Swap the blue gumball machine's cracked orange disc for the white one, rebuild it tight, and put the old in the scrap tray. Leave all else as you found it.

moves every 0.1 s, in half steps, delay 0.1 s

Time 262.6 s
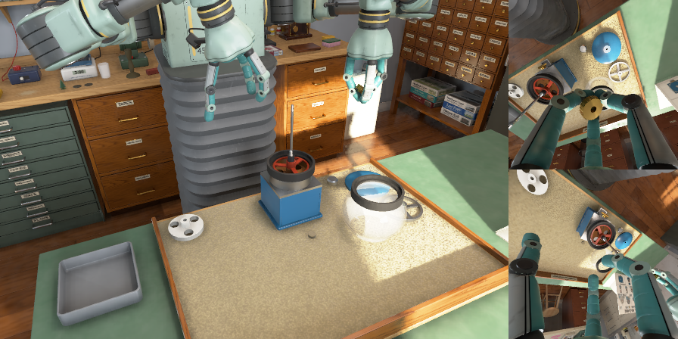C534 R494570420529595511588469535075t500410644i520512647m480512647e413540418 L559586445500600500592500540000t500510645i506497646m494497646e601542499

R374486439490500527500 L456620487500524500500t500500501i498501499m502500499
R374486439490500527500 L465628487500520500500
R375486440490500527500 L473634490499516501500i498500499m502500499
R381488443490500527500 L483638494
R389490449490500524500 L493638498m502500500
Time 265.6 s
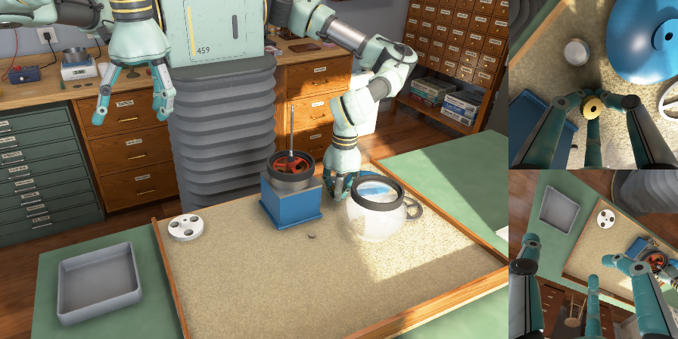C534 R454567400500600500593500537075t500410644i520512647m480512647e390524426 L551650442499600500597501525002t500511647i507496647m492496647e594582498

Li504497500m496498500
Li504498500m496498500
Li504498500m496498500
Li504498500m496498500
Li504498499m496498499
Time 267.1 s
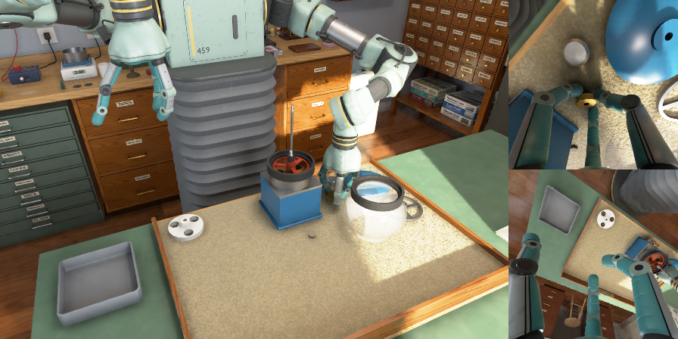C534 R454567400500600500593500537075t500410644i520512647m480512647e390524426 L551650442499600500597501524026t500510647i523487647m477487647e594582498

Lt500527500i512493500m489493500
L500498503i514492499m488493500
Li510495500
Li506497500
L499490504i501500500
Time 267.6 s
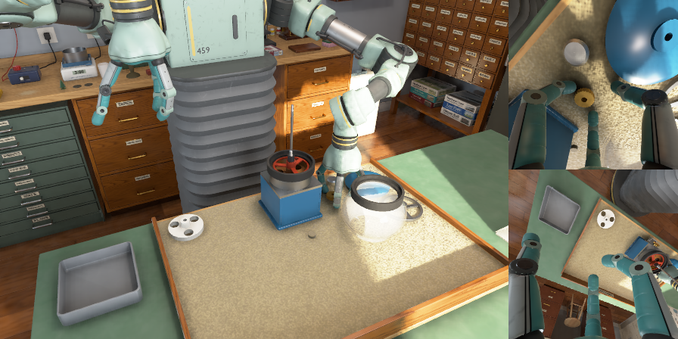C534 R454567400500600500593500537075t500410644i520512647m480512647e390524426 L551650442499600500597501524061t500539647i534480647m467481647e594582498

L500480503i499500500
L500462503
L500444503
L499416501
L499394501
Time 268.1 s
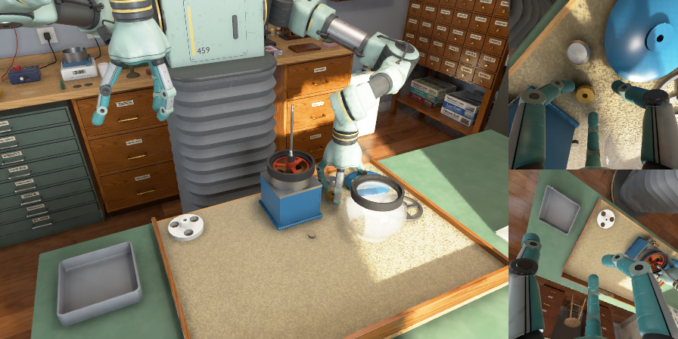C534 R454567400500600500593500537075t500410644i520512647m480512647e390524426 L551646442499600500597501525063t500539647i534480647m466480647e595580498

L499374501
L500366503
L499360501
L497360503
L497360503
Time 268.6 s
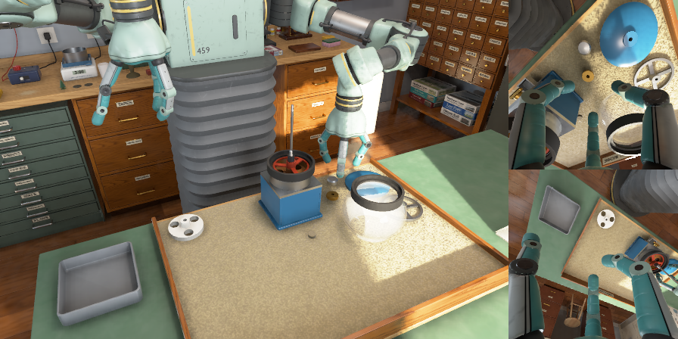C534 R454567400500600500593500537075t500410644i520512647m480512647e390524426 L551623442500600499597501525063t500539647i534480647m466480647e598567495

L499358501
L500356503
L497354503
L490356501500498503500
L480360497500496508500
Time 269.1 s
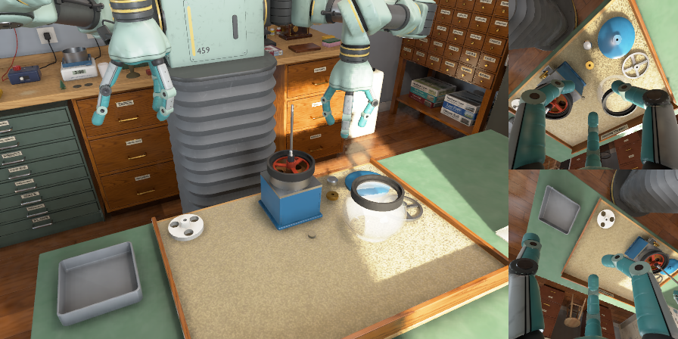C534 R454567400500600500593500537075t500410644i520512647m480512647e390524426 L551596442499600499597501525063t500539647i534480647m466480647e598550493

L462378492497488517500
L445402486494484525500
L430434485490478532500
L422458483487476535500
L418478482484474538500
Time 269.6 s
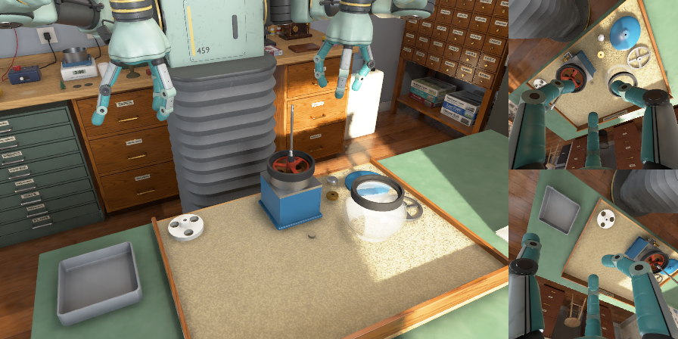C534 R454567400500600500593500537075t500410644i520512647m480512647e390524426 L543574440489599496594512531063t500539647i534480647m466480647e595540490

L415488482484474538500
L418496482482474536500e478582471
L422498483482476534500
L438500488485480528500
L455498491488486522500
